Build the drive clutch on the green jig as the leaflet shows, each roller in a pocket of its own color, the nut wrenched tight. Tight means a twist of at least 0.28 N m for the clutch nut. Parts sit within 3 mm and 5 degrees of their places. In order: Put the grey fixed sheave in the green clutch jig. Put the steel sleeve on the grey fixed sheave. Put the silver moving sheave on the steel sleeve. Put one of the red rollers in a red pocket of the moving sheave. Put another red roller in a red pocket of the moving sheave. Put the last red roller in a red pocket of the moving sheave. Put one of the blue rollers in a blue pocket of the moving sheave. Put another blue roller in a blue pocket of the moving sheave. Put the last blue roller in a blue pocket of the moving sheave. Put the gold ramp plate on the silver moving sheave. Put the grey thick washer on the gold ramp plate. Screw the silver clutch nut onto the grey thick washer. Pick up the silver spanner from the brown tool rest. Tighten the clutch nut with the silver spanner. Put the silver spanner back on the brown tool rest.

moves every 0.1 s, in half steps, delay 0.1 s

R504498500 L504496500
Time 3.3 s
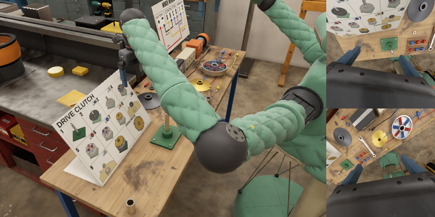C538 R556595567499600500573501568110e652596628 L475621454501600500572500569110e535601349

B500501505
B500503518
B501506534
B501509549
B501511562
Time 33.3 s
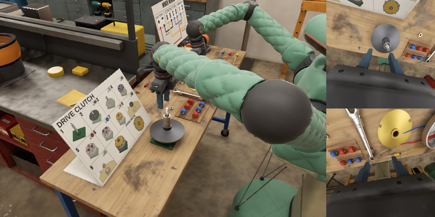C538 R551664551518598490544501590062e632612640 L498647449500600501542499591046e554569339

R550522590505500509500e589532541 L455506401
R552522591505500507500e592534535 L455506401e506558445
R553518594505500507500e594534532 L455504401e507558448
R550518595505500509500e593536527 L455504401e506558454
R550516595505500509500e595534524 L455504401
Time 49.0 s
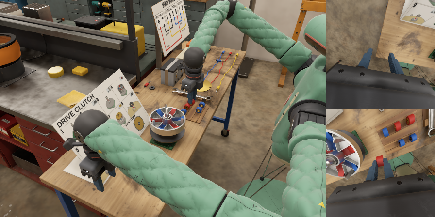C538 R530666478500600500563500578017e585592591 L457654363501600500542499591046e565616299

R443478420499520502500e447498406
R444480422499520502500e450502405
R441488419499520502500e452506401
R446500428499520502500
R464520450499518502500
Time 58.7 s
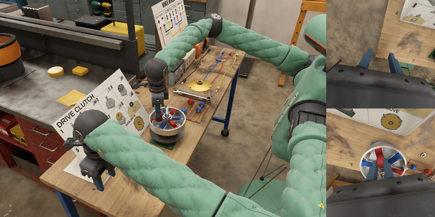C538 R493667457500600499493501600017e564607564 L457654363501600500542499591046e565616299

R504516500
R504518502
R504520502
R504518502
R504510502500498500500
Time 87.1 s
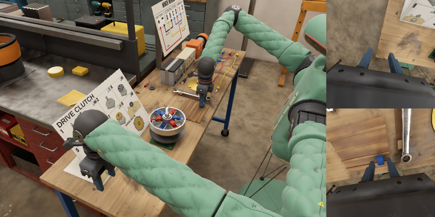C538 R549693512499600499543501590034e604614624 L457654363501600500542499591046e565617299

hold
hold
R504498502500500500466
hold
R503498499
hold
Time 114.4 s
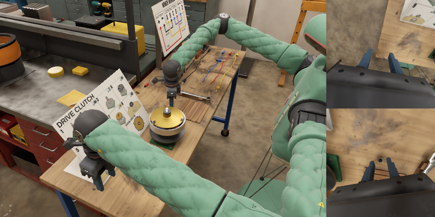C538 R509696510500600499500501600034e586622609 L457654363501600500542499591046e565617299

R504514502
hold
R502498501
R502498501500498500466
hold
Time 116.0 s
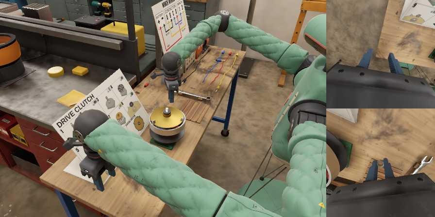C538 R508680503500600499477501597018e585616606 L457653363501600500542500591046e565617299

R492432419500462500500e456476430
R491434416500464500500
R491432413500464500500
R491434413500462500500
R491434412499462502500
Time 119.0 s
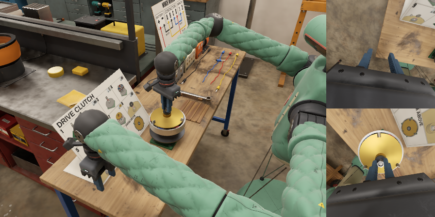C538 R503660458500600499435501576018e565608568 L457654363501600500542499591046e565616300

R503504504500610500500e505470485
R505504504500610500500e506472483
R505504504500610500500e507470481
R505504503500610500500e508468479
R505502503500610500500e507466477
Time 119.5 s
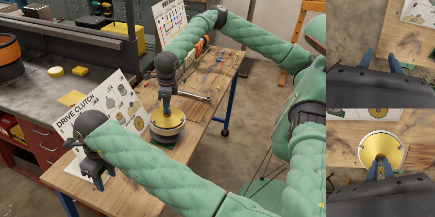C538 R502660458499600499527501596018e569598567 L457654363501600500542499591046e565616300

R505502503500608500500e507466477
R505502503500612500500e509464473
R505502503500612500500e509464471
R505502503500608500500e511464468
R505502503500608500500e510460465
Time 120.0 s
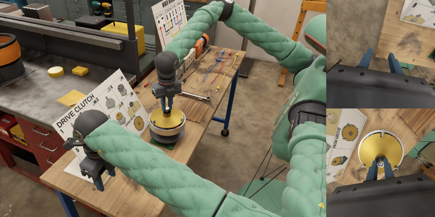C538 R502660458499600500595501531018e574586563 L457654363501600500542499591046e565616299

R505502503500612500500e512460461
R505502503501612498500e514458458
R505502503501612498500e514458451
R505502503500610500500e515458450
R505502503500608500500e515460445
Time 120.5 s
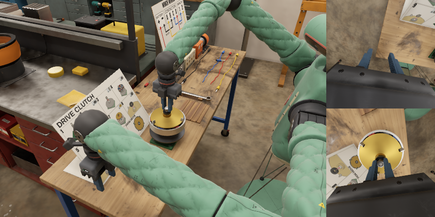C538 R502660459499600500579501438018e580572555 L457654363501600500542499591046e565616300

R505502503501610498500
R506502501501612498500
R504502500501612498500e519462429
R504502500501612498500
R504502500503612499500
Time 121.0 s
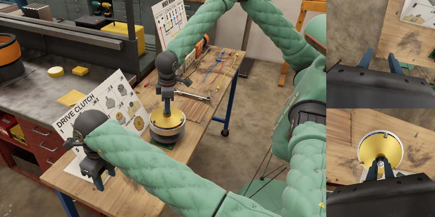C538 R503661459500600500493500400018e588559543 L457654363501600500542500591046e565616300

R504502502503610499500
R504500502500610500500e521472415
R504500502500612500500
R504500502501608498500e507490435
R504500502501604498500e490506471
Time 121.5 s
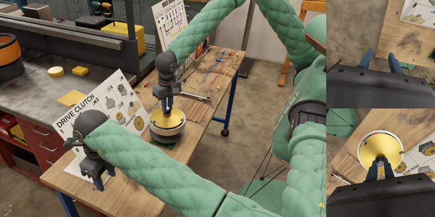C538 R503661459501600500413500450018e597548524 L457654363501600500542499591046e565616300

R504500502500600500500e482516491
R504500502500602500500e479518497
R504500502501602498500e479518497
R504500502500600500500e482514487
R504500502500582500514e485514486
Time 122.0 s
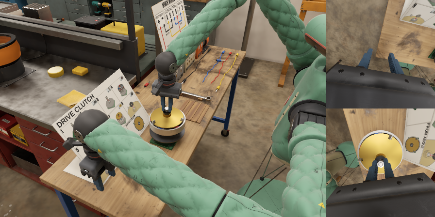C538 R503661458500600499407501537018e598547522 L457654363501600500542500591046e565616300

R504500502501544498512
R504498502500516500500
hold
R504496502
hold
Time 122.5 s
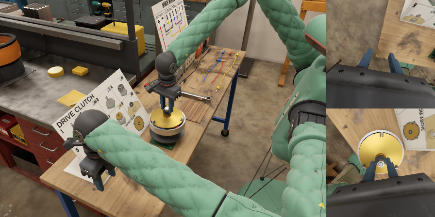C538 R503661458500600499422500562030e598547521 L457654363501600500542499591046e565616300

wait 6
R503496504
hold
hold
hold
R504498500500456500500
R504498502500412500500
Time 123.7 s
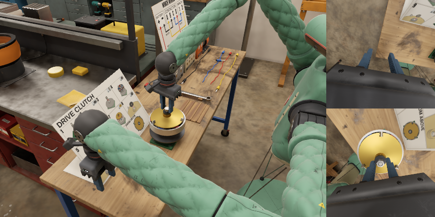C538 R503661458500600499422501562030e598547521 L457654363501600500542499591046e565616300

R502498505500394500500
R501498503500394500500
R503498499500392500500
R504496497500390500500
R504496500500390500500
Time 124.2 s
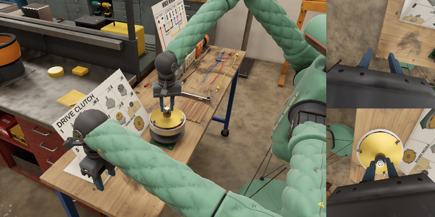C538 R503661459501600500402501479030e590556539 L457654363501600500542500591046e565616300

R504496502500392500500
R504496502500390500500
R502496501500392500500e458562531
R502498501500394500500e461560526
R503498499500392500500e462562524
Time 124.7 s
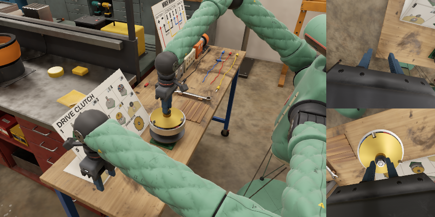C538 R502661459501600501464501407030e581570553 L457654363501600500542500591046e565616300

R504498500500390500500e464566525
R504496502500392500500e465564521
R504496502500392500500e466564519
R502496501500392500500e469560514
R504498502500390500500e470560512
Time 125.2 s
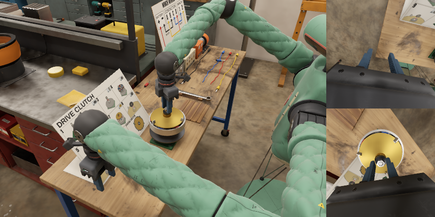C538 R502660459500600501557501418030e575583561 L457654363501600500542499591046e565616300

R504496502500392500500e473558509
R504496502500392500500e474556508
R502496501500390500500e473556505
R502496501500392500500e475552501
R504498502500390500500e476552499
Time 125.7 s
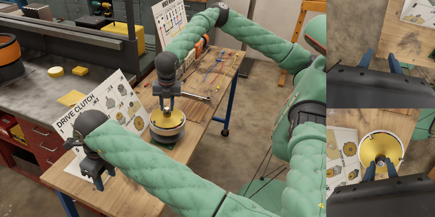C538 R502660458499600501600501502030e570596566 L457654363501600500542499591046e565616299

R504498500500390500500e479550499
R504496500500392500500e478548496
R504498500500392500500e478548494
R502496501500392500500e481544493
R502498501500390500500e482544491
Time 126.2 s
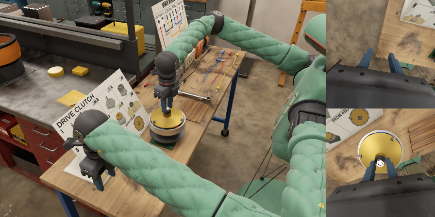C538 R503660458499600499554501584030e566606569 L457654363501600500542499591046e565616299

R504496502500390500500
R504498500500392500500
R504496500500392500500
R504498500500390500500
R502496501502400501500e487528489
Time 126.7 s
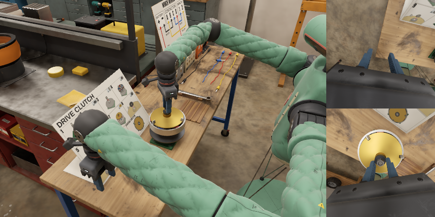C538 R503660458500600499459501591030e563616570 L457654363501600500542499591046e565616299

R502498501502434501500e490516489
R502496501500474500500
R504498502500496500500
R504496502500500500470
hold
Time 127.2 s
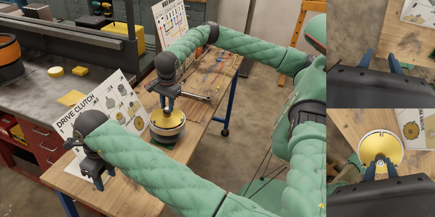C538 R503660459501600499421501562030e562619570 L457654363501600500542499591046e565616299

hold
hold
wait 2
R502498501500544500500
R504498502500588500500
R504498502500608500500
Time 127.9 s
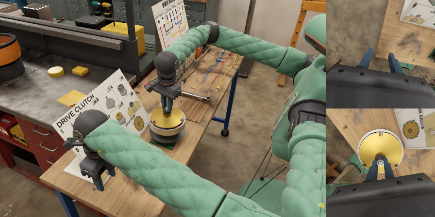C538 R503660458501600499428501570018e562618570 L457654363501600500542499591046e565616299

R504498502500608500500e503474488
R504496502500610500500
R503496504500610500500
R501496503500608500500
R501496503502610501500e504470482
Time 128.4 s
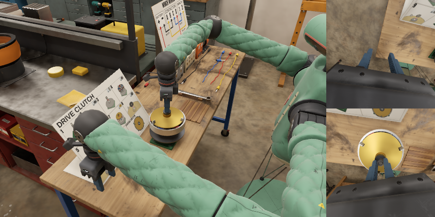C538 R503660458500600499517501599018e565610569 L457654363501600500542499591046e565616299

R503496504502612501500e507466481
R503496504502610501500e507466481
R503496504500610500500e507466481
R503496504502608501500e506466478
R503496504502612501500e507464477
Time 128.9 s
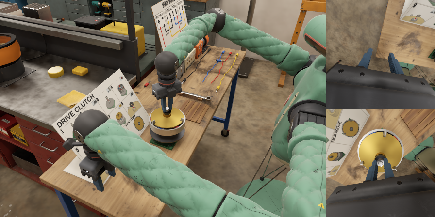C538 R502660458499600499591501541018e568601568 L457654363501600500542499591046e565616300

R505496504502612501500e508462475
R505496504502608501500e509462473
R505496504501610498500e509460471
R505496504501610498500e511460468
R505496504503612499500e512458466
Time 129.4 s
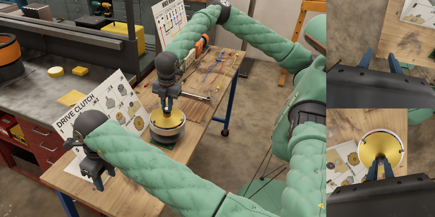C538 R502660458499600500585501447018e572589564 L457654363501600500542499591046e565616299

R506496505503608499500e511460463
R507496503501610498500e513458460
R505496503501608498500
R505496503503610499500
R505496503503608499500
